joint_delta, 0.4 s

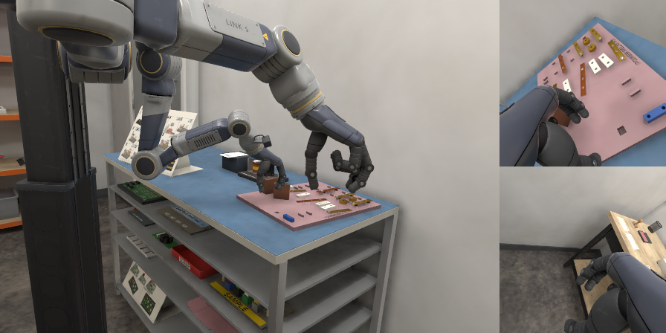R joints 65 97 -94 113 64 -60 58, 493 -241 256, 0 0 -100, 100 0 0, 49, tips 15 14 125, 24 79 126, 6 78 125, -10 40 66, -21 40 60. L joints -11 -3 7 116 -22 -82 36, 418 244 90, 1 0 -100, -83 -56 -1, 51, tips 15 -14 124, 24 -79 125, 6 -79 125, -10 -41 66, -21 -39 60. Torso joints 701. Base. Camera 344 -817 428, 1 97 -25, 100 0 4

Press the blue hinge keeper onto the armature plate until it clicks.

R501500501502500500501501t500500500m500499500r500500500l500500499 L438595434388442465607500t500500500i500499500r500500500l500500500 B500500500
